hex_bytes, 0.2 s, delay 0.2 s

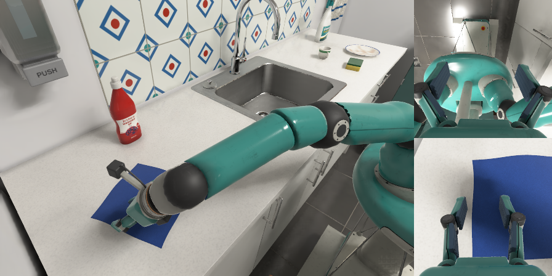R -181 471 299, -63 73 25, 37 0 93, 50. L 405 268 173, 0 100 0, -72 0 70, 96. Camera 519, 0 64 77, 100 1 0

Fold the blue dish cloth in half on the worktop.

80080080080080080079B800800800800800800000
